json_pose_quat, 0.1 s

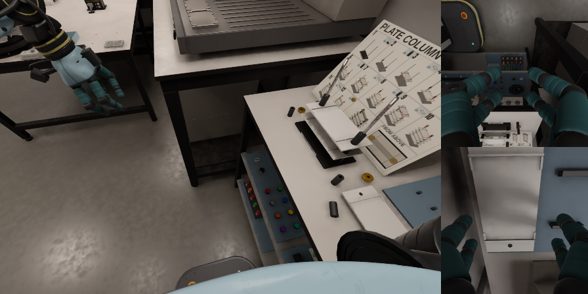R 117 -794 76, 1 1 -100, 2 100 1, 105, tips 18 -60 131, 19 60 131, -19 60 131, -19 -61 131. L 552 161 191, 0 -25 -97, 100 -2 0, 32, tips 18 24 131, 19 -24 131, -19 -24 131, -19 24 131. Base. Camera 125 -20 495, 58 -14 -80, -24 -97 0
{"right": {"position": [0.117, -0.794, 0.076], "rotation": [0.003, 0.010, 1.000, 0.006], "gripper": 0.105, "thumb": [0.018, -0.060, 0.131], "index": [0.019, 0.060, 0.131], "middle": [-0.019, 0.060, 0.131], "ring": [-0.019, -0.061, 0.131]}, "left": {"position": [0.552, 0.161, 0.191], "rotation": [0.091, 0.709, 0.693, -0.090], "gripper": 0.032, "thumb": [0.018, 0.024, 0.131], "index": [0.019, -0.024, 0.131], "middle": [-0.019, -0.024, 0.131], "ring": [-0.019, 0.024, 0.131]}, "base": [0.000, 0.000, 0.000]}

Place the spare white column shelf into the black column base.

{"right": {"position": [0.118, -0.797, 0.075], "rotation": [0.001, 0.009, 1.000, 0.001], "thumb": [0.018, -0.061, 0.131], "index": [0.019, 0.061, 0.131], "middle": [-0.019, 0.061, 0.131]}, "left": {"position": [0.552, 0.162, 0.191], "rotation": [0.092, 0.709, 0.693, -0.091]}}
